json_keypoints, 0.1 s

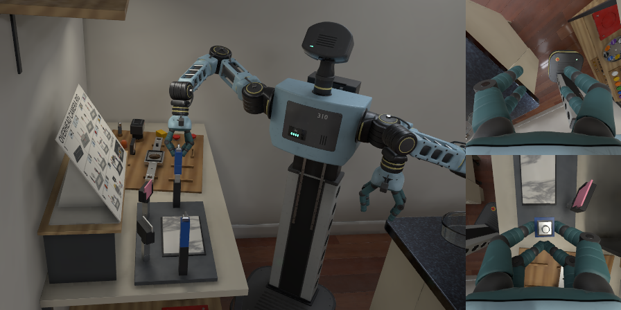R 312 -409 237, 32 20 -93, 59 -81 3, 19, tips 19 -16 130, 19 19 130, -19 6 130, -19 -3 131. L 361 300 300, 0 0 -100, 0 -100 0, 60, tips 19 38 131, 19 -38 131, -19 -37 131, -19 38 131. Base. Camera 1510 353 978, -81 -37 -46, -46 89 9
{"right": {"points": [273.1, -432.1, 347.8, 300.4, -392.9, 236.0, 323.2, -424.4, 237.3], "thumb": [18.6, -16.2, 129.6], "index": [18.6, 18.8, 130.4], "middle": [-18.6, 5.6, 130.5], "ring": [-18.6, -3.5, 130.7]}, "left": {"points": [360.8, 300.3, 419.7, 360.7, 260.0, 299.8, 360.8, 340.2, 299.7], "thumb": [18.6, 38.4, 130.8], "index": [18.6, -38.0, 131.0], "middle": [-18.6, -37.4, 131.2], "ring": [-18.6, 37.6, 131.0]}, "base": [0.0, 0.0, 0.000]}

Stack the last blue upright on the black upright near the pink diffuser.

{"right": {"points": [273.3, -431.9, 342.2, 305.1, -398.8, 230.7, 319.1, -418.1, 231.5], "thumb": [18.6, 10.0, 116.4], "index": [18.6, -25.1, 98.5], "middle": [-18.6, -33.6, 95.5], "ring": [-18.6, 36.0, 94.1]}, "left": {"points": [360.8, 300.3, 419.7, 360.8, 260.0, 299.8, 360.8, 340.3, 299.7], "thumb": [18.6, 38.7, 130.8], "index": [18.6, -37.3, 130.5], "middle": [-18.6, -37.7, 131.2], "ring": [-18.6, 38.0, 131.0]}}
